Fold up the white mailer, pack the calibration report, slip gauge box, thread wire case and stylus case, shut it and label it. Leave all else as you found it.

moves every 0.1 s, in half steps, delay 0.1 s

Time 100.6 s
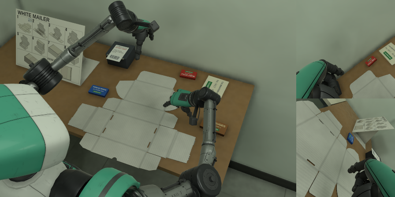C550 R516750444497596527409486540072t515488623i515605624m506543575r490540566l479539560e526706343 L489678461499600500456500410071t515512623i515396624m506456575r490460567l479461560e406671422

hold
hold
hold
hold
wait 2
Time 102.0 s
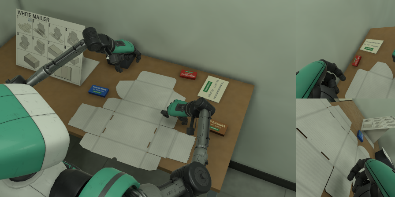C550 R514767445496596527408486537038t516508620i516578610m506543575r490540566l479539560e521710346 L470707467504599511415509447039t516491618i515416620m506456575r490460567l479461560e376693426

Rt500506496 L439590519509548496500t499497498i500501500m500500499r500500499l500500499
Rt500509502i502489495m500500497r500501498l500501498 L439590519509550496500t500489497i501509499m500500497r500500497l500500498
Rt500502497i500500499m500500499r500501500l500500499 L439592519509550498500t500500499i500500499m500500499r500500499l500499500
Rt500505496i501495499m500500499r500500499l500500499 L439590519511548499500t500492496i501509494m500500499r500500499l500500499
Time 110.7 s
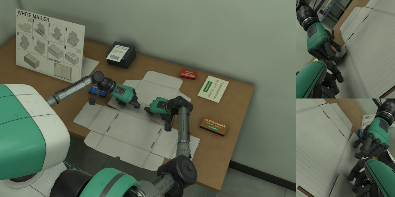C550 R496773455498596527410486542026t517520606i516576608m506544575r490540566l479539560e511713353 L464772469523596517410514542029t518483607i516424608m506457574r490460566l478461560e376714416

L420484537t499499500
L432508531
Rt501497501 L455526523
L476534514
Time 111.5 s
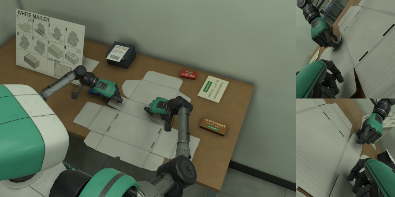C550 R495773454498596527410486542026t516518607i516576608m506543574r490540566l479539560e511713353 L446775477523596516410514542028t516483607i516424608m506457574r490460566l478461560e369713416

L516496494
hold
hold
Rt501496501
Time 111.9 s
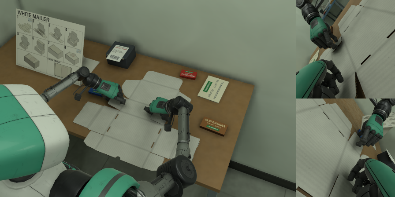C550 R495773455498596527410486542027t516518606i516576608m506543574r490540566l479539560e511713353 L448775476523596517410514542028t516483607i516424608m506457574r490460566l478461560e370714416

hold
Rt501495500
hold
L502502501
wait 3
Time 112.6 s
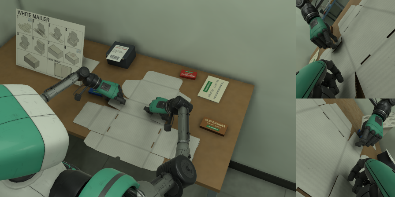C550 R495773455498596527410486542027t516517607i516576608m506543574r490540566l479539560e511713353 L449775476523596517410514542028t516483607i516424608m506457574r490460566l478461560e371714416

L511486497
L521474491e495490505
L528468487
L531468485
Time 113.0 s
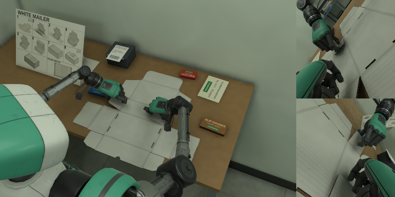C550 R495773455498596527410486542028t516517607i516576608m506543574r490540566l479539560e511713353 L451771475523596517410514542028t516483607i516424608m506457574r490460566l478461560e370713416

L533472484
L535472485
L538476483
L540482484
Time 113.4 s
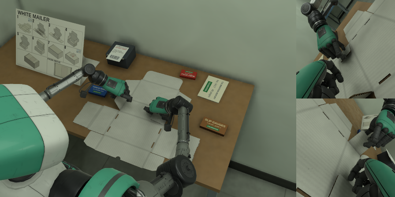C550 R495773455498596527410486542028t516516607i516576608m506543574r490540566l479539560e511713353 L459765471523596517410514542028t516483607i516424608m506457574r490460566l478461560e371712417

L540490484t499500499
L538500483
L531518485
Rt502497500 L525532490
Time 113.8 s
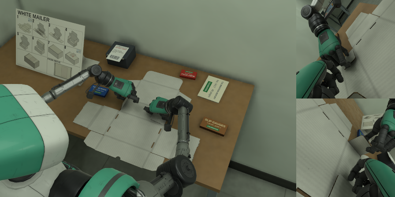C550 R495773455498596527410486542028t516517607i516576608m506543574r490540566l479539560e511713353 L466764468523596517410514542028t516483606i516424608m506457574r490460566l478461560e375712417

Rt502497499 L514544495
L504546499
Rt502497499 L500542500
L499530502t501501500
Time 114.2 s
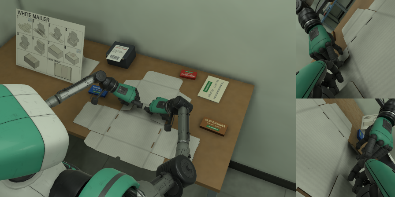C550 R495773455498596527410486542028t516517607i516576608m506543574r490540566l479539560e511713353 L468773467523596516410514542027t515482606i516424608m506457574r490460566l478461560e379714415

L501518502
R505502497t501497500 L499502502
R512466493 L491466504
R526426488t501498499 L477426510
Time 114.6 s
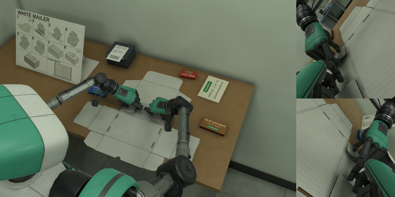C550 R496772454498596527410486541029t517516607i516576608m506543574r490540566l479539560e511713353 L468774467523596517410514542028t516482606i516424608m506457574r490460566l478461560e381714415

R543412478t500501499 L456412517500500500500e443474520
R553426464 L436426514
R539456440t499501500 L426458489
R514482417e549508416 L426484458
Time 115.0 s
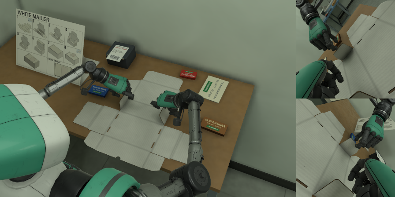C550 R505756448498596528410486542028t517517607i516576608m506543574r490540566l479539560e520711347 L458758470523596517410514542028t516483606i516424608m506457574r490460566l478461560e369711418

R497500402e547510401 L429502433
R489506396 L429508423
R485510393 L427514416
R483510392 L428512419
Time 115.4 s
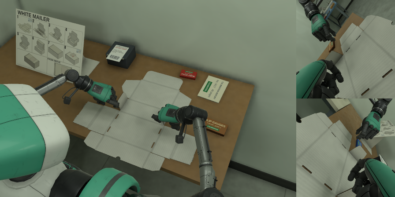C550 R504756427498596528410486542028t516517607i516576608m506543574r490540566l479539560e530712327 L443758456523596517410514542028t516483606i516424608m506457574r490460566l478461560e348712412

R483514394 L430518419
R482522398 L434524420
R480538406 L440538422e430462461
R479548416 L451548429
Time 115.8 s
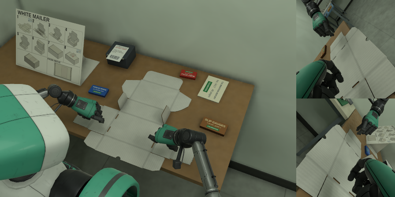C550 R501760405498596528410486542028t516517607i516576608m506543574r490540566l479539560e535710305 L428762439523596517410514542028t516483606i516424608m506457574r490460566l478461560e329707402

R487534449500498500500 L470534457
R494512482 L490514485
hold
hold
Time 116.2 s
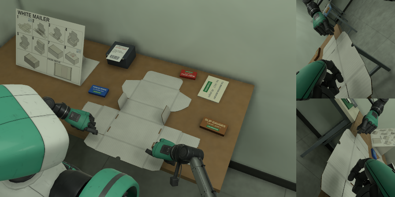C550 R498765396498596528410486541028t516517607i516576608m506543574r490540566l479539560e535706295 L423768431523596517410514542028t516483606i516424608m506457574r490460566l478461560e321703397

hold
L500498500
hold
L498498499
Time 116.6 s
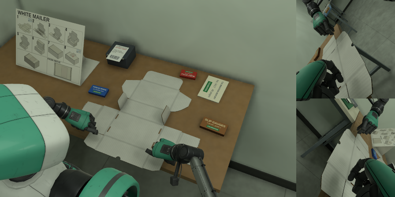C550 R498765396498596528410486541028t516517607i516576608m506543574r490540566l479539560e535706295 L423768431523596517410514542028t516483606i516424608m506457574r490460566l478461560e322703397

hold
hold
hold
R491526502 L505526497500498500500
R484550506 L509548496
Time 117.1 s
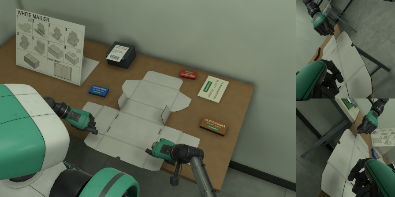C550 R498766396498596528410486541028t516517607i516576608m506543574r490540566l479539560e535706295 L423768431523596517410514542028t516483606i516424608m506457574r490460566l478461560e321702397

R486548507 L512544495
R491528504 L509528496
R488512505 L510514494
R484504506 L513506491
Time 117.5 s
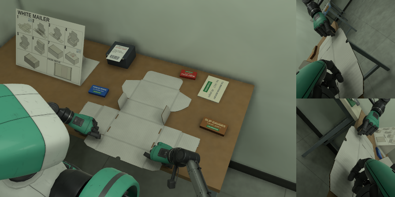C550 R496774398498596528410486541028t516517607i516576608m506543574r490540566l479539560e533711297 L425776430523596517410514541028t516483606i516424608m506457574r490460566l478461560e324708396

R488504505 L512506493
Lt501500500
Rt501501499 Lt501499500
Rt501502499
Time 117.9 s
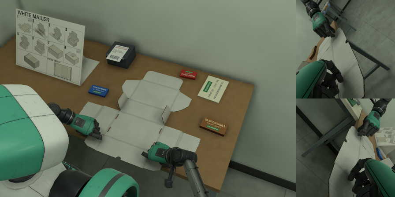C550 R494774398499596528410487541029t516516607i516576608m506543574r490540566l479539560e532712298 L426776430522596517410513541029t515484607i516424608m506457574r490460566l478461560e325708396

L505506497t501498500
R496502501 L505500497t501498499
R496496501 L505494497
R496490501 L505486497t501497499
R493480502t500502499 L505478495
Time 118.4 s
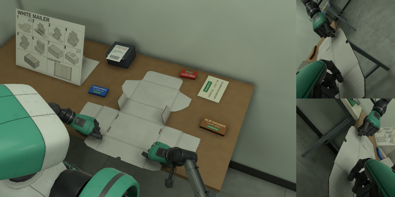C550 R494774398498596527410487541029t517516607i516576608m506543574r490540566l479539560e533712298 L426775430522596517410513541029t517484607i516424608m506457574r490460566l478461560e325708397

R489470503 L508470494
R486464505 L512464493
R481464507t499504498 L517464490
R479466509 L520466489t499496498
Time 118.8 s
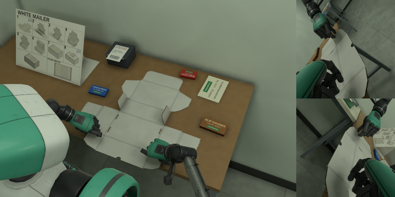C550 R493768399498596528410487541029t517516607i516576608m506543574r490540566l479539560e533710298 L427769429522596517410513541029t517484607i516424608m506457574r490460566l478461560e324706397

R481476507 L517476490
R488490505 L509490496t500496498
R509500496 L490500506
R526508488 L474504512
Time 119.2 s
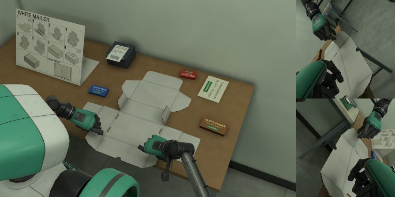C550 R491764399498596528410487541027t516518606i516576608m506543574r490540566l479539560e534710299 L429765428522596517410514541026t516481606i516424608m506457574r490460566l478461560e324705398

R535522485t499500500 L477502510t500501500
R531534485t500498501e503492490 Lt500503501
R519526491 L498498499
hold
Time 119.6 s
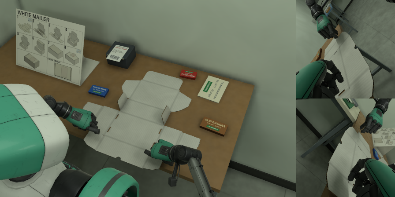C550 R497769397498596528410486541026t516518606i516576608m506543574r490540566l479539560e535708296 L425765430523596517410514541027t516481606i516424608m506457574r490460566l478461560e322703397

Rt500499500
hold
hold
hold
L533502484
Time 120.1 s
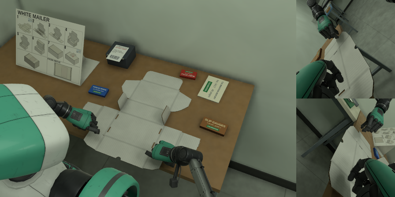C550 R498769397498596528410486541027t516517606i516576608m506543574r490540566l479539560e535708296 L425765430523596517410514541027t516482606i516424608m506457574r490460566l478461560e322703397

R500502500 L565506468
R498516501 L578512463
R495528503500498500500 L573520466
R485522509 L562528471
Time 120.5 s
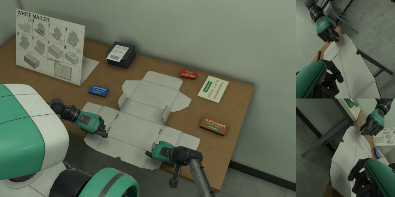C550 R497771397498596528410486541027t516517606i516576608m506543574r490540566l479539560e534708296 L436767425522596517410514541027t516482606i516424608m506457574r490460566l478461560e328710399

R476506512 L547534477
R474490512 L528532487
R477476510 L514526493500498500500
R474468512 L505516497
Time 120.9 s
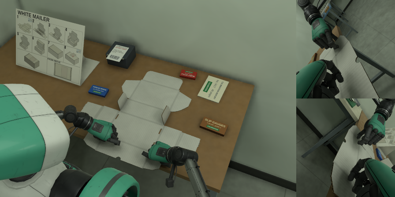C550 R494773399498596528410486540028t516517606i516576608m506543574r490540566l479539560e533711298 L446773420522596517410514541027t516482606i516424608m506457574r490460566l478461560e337718399

R468466512 L501506498500500500500
R463466515
R464468517
R464474517
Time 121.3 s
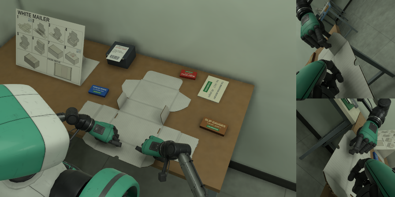C550 R487766401498596528409486540028t516517607i516576608m506543574r490540566l479539560e533712301 L447775419522596517410514541027t516482606i516424608m506457574r490460566l478461560e338719398

R462478517t500501500 Lt501501501
R460486518
R460496518
R465514515
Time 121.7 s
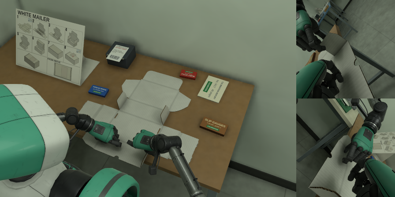C550 R479761405498596528409486540028t516517607i516576608m506543574r490540566l479539560e531714306 L447775419522596517410514541028t516482607i516424608m506457574r490460566l478461560e338719398

R472530511 Lt501501500
R486542507
R495548503
R500546500
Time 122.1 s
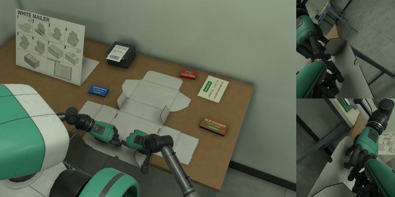C550 R473766407498596528409486540028t516517607i516576608m506544574r490540566l479539560e528718309 L447775419522596517410514541028t516483606i516424608m506457574r490460566l478461560e338719398

R507552498t501500500m500498500 L495500505
R511550497t502500500m501495496 L477484515
Rt502500500 L456464526
Rt501499500m500499499 L434456532
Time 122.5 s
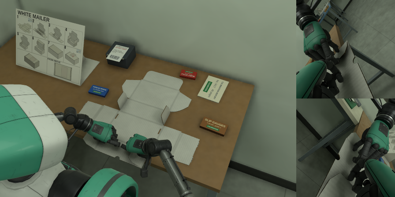C550 R473773408499596527409487540027t516518606i516576608m506544575r490540566l479539560e526720309 L445774420522596517410514541028t517483607i516424608m506457574r490460566l478461560e336717398

L418464536
Rt500496501m500501500 L420484535
R500506500t501496501 L434506532
L455524523
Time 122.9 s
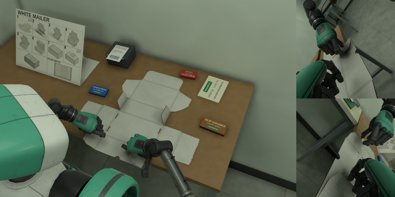C550 R473773407498596528409487540026t516519606i516576608m506543574r490540566l479539560e527720309 L429767427522596517410514541028t517483607i516424608m506457574r490460566l478461560e324706398

Rt501496501 L476534514
L495532505
L509526496
L519512493
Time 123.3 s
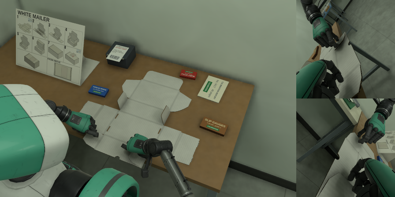C550 R473773408498596528409487540027t516518606i516576608m506544574r490540566l479539560e527720309 L423773430522596516410514541028t517483607i516424608m506457574r490460566l478461560e323706396

Rt501496501 L523498492
L516496494
Rt501495501
hold
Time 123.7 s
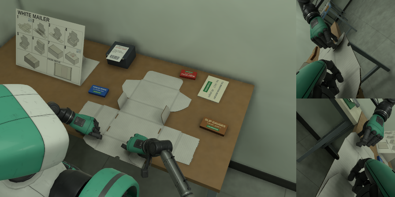C550 R473773408498596528409487540027t516518606i516576608m506544574r490540566l479539560e526720309 L426774429522596517410514541028t517483607i516424608m506457574r490460566l478461560e324708396

hold
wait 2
L504502501
hold
hold
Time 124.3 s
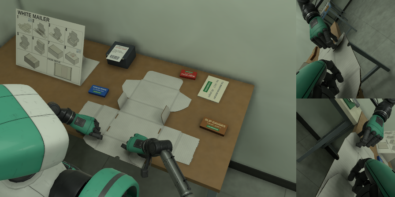C550 R473773408498596528409487540027t516518607i516576608m506544574r490540566l479539560e526720309 L427774429522596517410514541028t517483607i516424608m506457574r490460566l478461560e325708396

Rt500495500
hold
L502498501
Rt501494500 L509488496
L519476493
L528468489t499499500
L533466486e511498513
